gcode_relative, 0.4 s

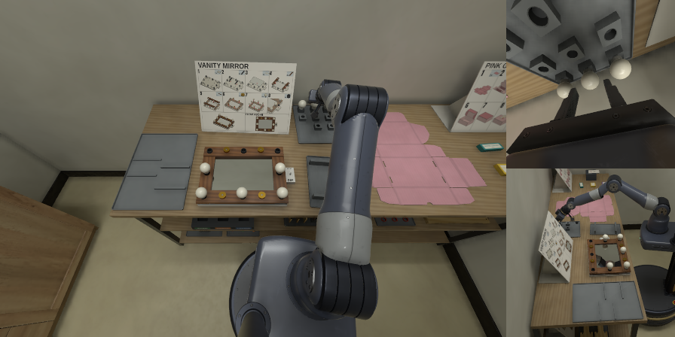R 831 16 882, 65 2 -76, -2 100 1, 50. Base. Camera 10 167 1515, 52 10 -85, 20 -98 0

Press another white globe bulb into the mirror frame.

G91 G1 X14.8 Y-1.1 Z-19.0 A-0.1 B0.5 C0.0 S50.3
